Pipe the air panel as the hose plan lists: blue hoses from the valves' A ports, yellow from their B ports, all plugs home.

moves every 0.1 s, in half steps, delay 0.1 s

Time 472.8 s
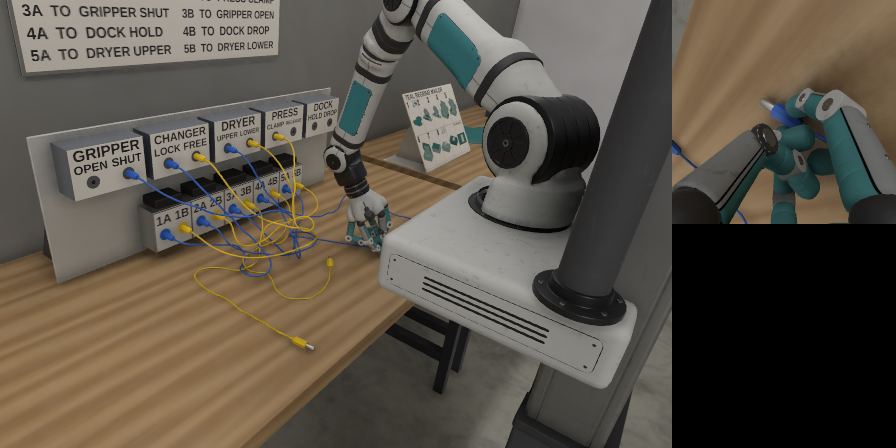C526 R543643513549586489445541573032t500528599i515495646m516522608r490512646l515504618e536499477

hold
Ri502501501r500502501
Ri503501502r500504502
Ri491505499r507493499
Ri485507492r511488492
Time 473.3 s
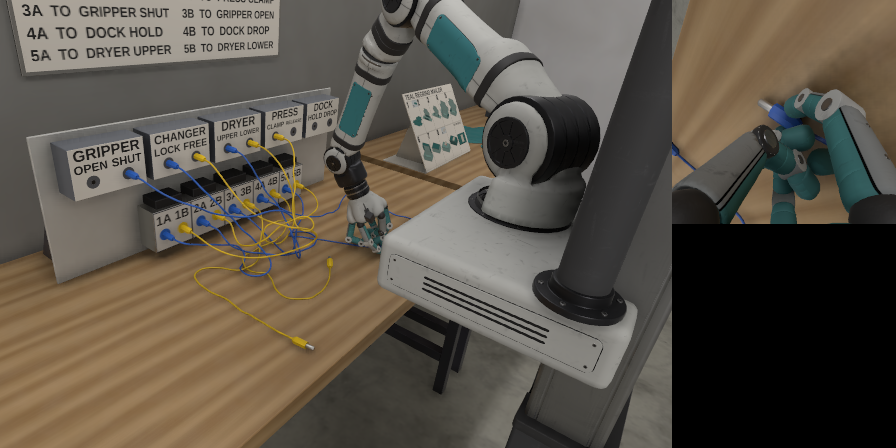C526 R543643513549586489445541573032t500529599i514495646m516522608r490512646l514504619e536499477

Ri486506492r510489492
Ri489507492r510491492
hold
Rr511493493
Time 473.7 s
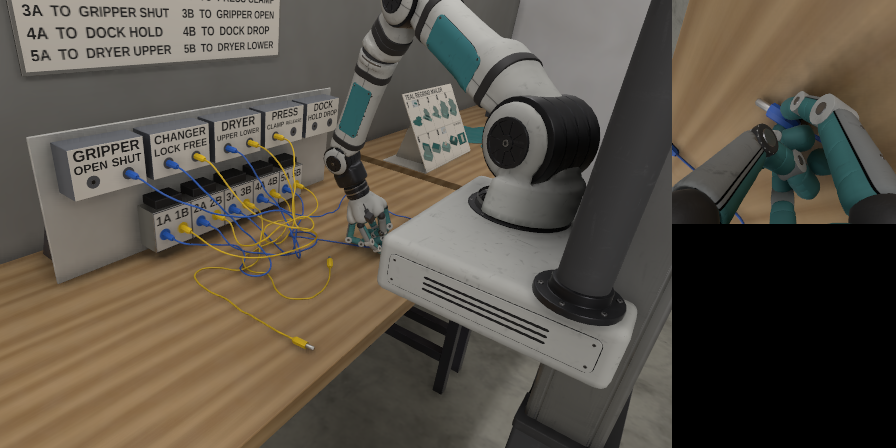C526 R543643513549586489445541573030t500528599i511495646m516522608r491509646l515504618e536499477

R502500499
hold
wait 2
Ri482508487r513485487
hold
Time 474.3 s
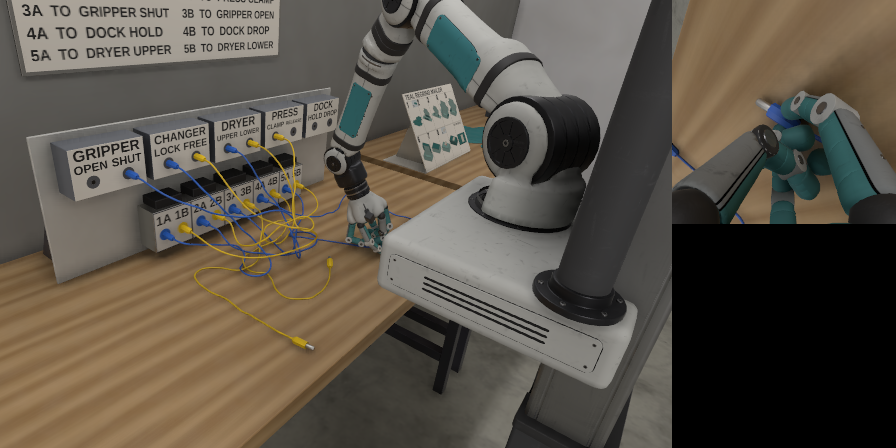C526 R543643513549586489445541573030t500529599i511494646m516522608r491509646l514504619e536500477

hold
Rr514487488
Ri484510488
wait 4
R501496497
R502494499
